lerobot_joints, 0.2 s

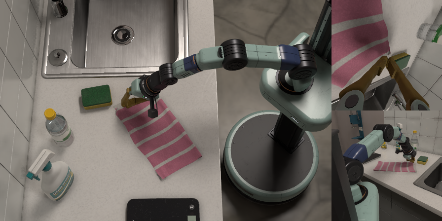R joints 40 60 62 -1 19 95, 466 -346 955, 48 -41 -77, 55 -55 63, 0. Torso joints 766. Camera 851 311 2579, -26 -31 -92, -70 71 -4
{"j1.pos": 40.3, "j2.pos": 60.0, "j3.pos": 61.7, "j4.pos": -1.3, "j5.pos": 19.2, "j6.pos": 95.2, "grip.pos": 0, "t1.pos": 765.9}

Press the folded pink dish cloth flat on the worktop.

{"j1.pos": 39.0, "j2.pos": 61.0, "j3.pos": 66.8, "j4.pos": 3.3, "j5.pos": 7.9, "j6.pos": 99.1, "grip.pos": 0, "t1.pos": 765.9}
